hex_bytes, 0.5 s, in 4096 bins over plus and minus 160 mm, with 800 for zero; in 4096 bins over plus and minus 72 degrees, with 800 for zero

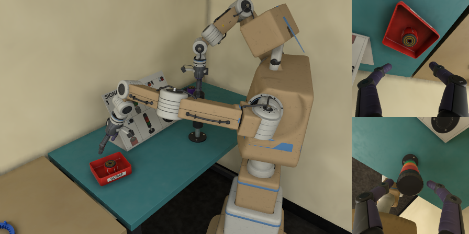R 105 614 1255, 0 100 0, 16 0 99, 71, tips 0 -44 146, 0 44 146. L -299 717 987, -41 90 14, -34 0 -94, 80, tips 0 49 146, 0 -48 146. Base. Camera 871, -1 51 86, 100 1 0

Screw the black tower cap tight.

7F87FD7F37FF7FE83AA408008B580280074B8028008008008008008005CC800800800800800800800800800
